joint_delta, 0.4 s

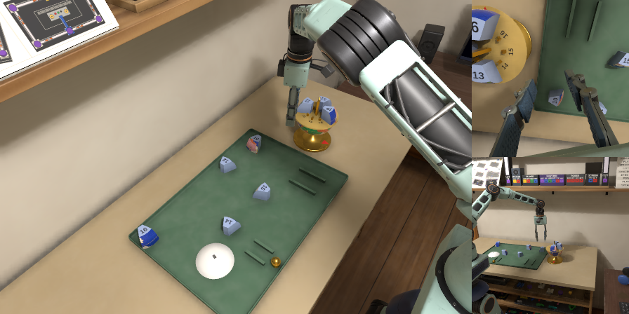R joints -1 56 -50 75 44 68 103, 567 -270 179, 1 0 -100, -41 91 0, 50. Torso joints 430. Base. Camera 198 425 791, 45 -53 -72, -78 -63 -3

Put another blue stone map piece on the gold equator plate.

R336445481667508424556504 T501 B500500500
